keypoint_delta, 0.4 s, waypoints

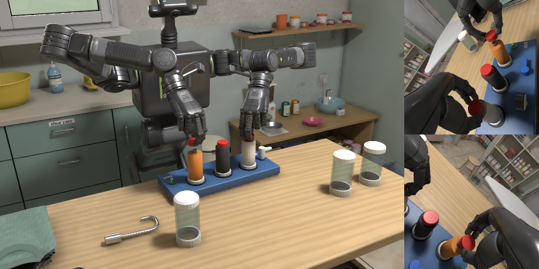R -37 410 952, 0 100 0, 56 0 -83, 24, tips 14 25 124, 24 64 126, 6 65 125, -10 43 56, -22 42 51. L 125 434 1031, 0 100 0, 36 0 93, 25, tips 15 -25 124, 24 -64 126, 6 -65 124, -10 -40 61, -21 -39 55. Camera 576, -1 39 92, 100 3 0

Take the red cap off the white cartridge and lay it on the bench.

R500500500508500488492500513t502516496i499491497m501494497r500500500l501499501 L500491499494500487504500514t502485496i499509497m500506498r500499496l500500497
